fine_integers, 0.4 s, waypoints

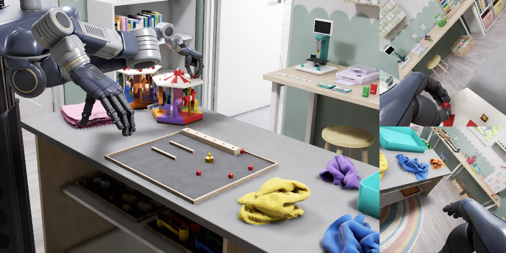R 297 -469 386, 1 0 -100, 94 -34 2, 96, tips 15 -12 123, 21 106 124, 4 106 125, -13 107 122, -28 104 102. L 476 688 190, 8 4 -100, -89 -45 -9, 8, tips 15 -35 124, 24 -58 125, 6 -59 125, -10 -42 57, -22 -41 52. Base. Camera 502 -1612 816, -2 94 -35, 100 3 2
29743,-46863,38630,25642,17945,156,9600,1497,-1207,12305,2111,10566,12424,396,10633,12532,-1254,10669,12162,-2814,10436,10222,47570,68805,19009,-26059,16089,-742,822,1497,-3541,12447,2406,-5786,12546,581,-5940,12502,-998,-4222,5741,-2181,-4089,5245,0,0,0

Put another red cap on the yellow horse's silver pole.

29763,-46862,38623,25647,17950,154,9600,1492,-1200,12307,2112,10562,12425,393,10631,12533,-1256,10666,12164,-2815,10434,10224,47560,68881,20163,-25993,16172,-752,1455,1483,-3469,12431,2360,-5978,12518,582,-6172,12476,-1002,-4132,6183,-2114,-3990,5594,2,-5,0
